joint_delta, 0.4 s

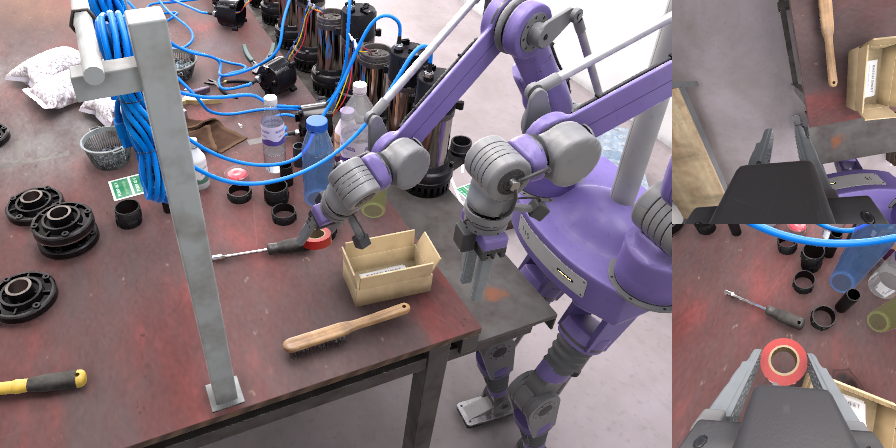R joints -15 32 119 -32 86 97, 551 -151 134, 13 -49 -86, -98 -19 -4, 61. L joints -1 -1 105 0 85 -5, 394 170 241, 0 0 -100, -11 -99 0, 29. Torso joints 319. Camera 853 718 972, -28 -70 -66, -93 37 0

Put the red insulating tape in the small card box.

R446425521556595661491
